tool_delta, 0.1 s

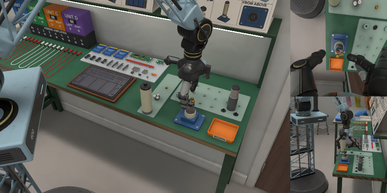R 133 643 725, 0 100 0, 46 0 89, 64, tips 0 -53 176, 30 125 157, 0 34 162, -30 125 157. Base. Camera 773, -4 66 75, 100 6 0

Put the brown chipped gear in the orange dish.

R501499504500500478481t500511490i500501500m500490498r500501500 B500500500
